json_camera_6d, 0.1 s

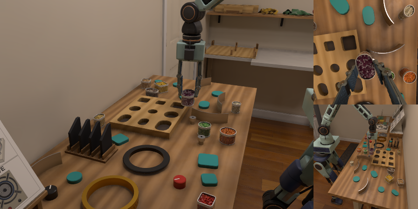R 119 -53 1024, -1 91 41, 97 10 -21, 47. Base. Camera 496, 0 -91 -41
{"arm": {"position": [0.119, -0.053, 1.024], "rotation": [0.237, -0.396, 0.887, 0.972, 0.103, -0.213], "gripper": 0.047}, "base": [0.000, 0.000, 0.000]}

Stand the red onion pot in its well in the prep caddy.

{"arm": {"position": [0.085, -0.038, 0.996], "rotation": [0.287, -0.392, 0.874, 0.958, 0.123, -0.260], "gripper": 0.041}, "base": [0.000, 0.000, 0.000]}
